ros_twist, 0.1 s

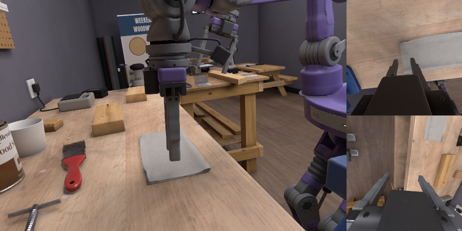R 451 -56 1023, 36 0 -93, 93 -1 36, 80. L 659 297 936, 8 1 -100, -7 -100 -1, 33. Camera 713 664 1107, -16 -94 -29, -97 20 -11

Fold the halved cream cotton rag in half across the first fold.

right_twist: {linear: {x: -0.108, y: -0.055, z: 0.020}, angular: {x: 0.00, y: 0.00, z: 0.00}}
right_gripper: {position: 0.080}
left_twist: {linear: {x: -0.004, y: 0.001, z: -0.004}, angular: {x: 0.00, y: 0.03, z: 0.06}}
left_gripper: {position: 0.033}
